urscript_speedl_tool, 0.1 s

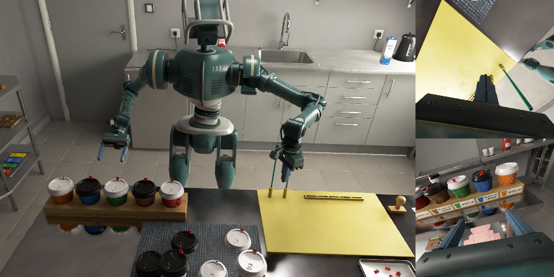R -399 814 1159, -7 37 -93, -100 0 8, 89. L 307 743 956, 0 100 0, -39 0 92, 1. Base. Camera 898, 1 52 85, 100 -3 0

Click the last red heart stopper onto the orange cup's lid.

speedl(in_tool([0.000, 0.000, 0.000, 0.00, 0.00, 0.00]), a=5) # right
rq_move(50) # right
speedl(in_tool([0.000, 0.000, 0.000, 0.00, 0.00, 0.00]), a=5) # left
rq_move(255) # left
set_base([0.005, -0.005, -0.03])
